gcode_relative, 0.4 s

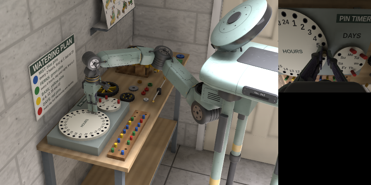R 730 172 88, 0 0 -100, 25 -97 0, 11. Base. Camera -244 1309 1045, 46 -73 -51, -84 -54 2

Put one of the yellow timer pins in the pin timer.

G91 G1 X-0.2 Y-0.3 Z-3.6 A0.0 B0.0 C0.0 S0.4
